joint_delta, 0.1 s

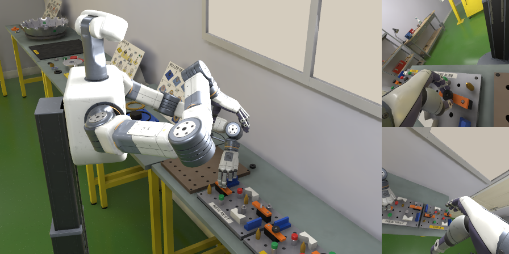R joints 108 50 -81 128 -103 93 -103, 460 -149 454, 0 0 -100, 100 0 0, 96, tips 15 -12 123, 21 106 124, 4 106 125, -13 107 122, -28 104 102. L joints 52 28 -68 68 98 -75 -88, 521 111 62, 0 -2 -100, 42 91 -2, 20, tips 16 -29 124, 23 -64 125, 6 -64 125, -10 -43 56, -22 -42 51. Torso joints 888. Base. Camera 133 -1459 1126, 14 88 -44, 99 -16 -1

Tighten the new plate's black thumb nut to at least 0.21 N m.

R501501501501502501500500 L553425450389514366289486t500494499i499503499m500502499r500500501l501501501 B500500500
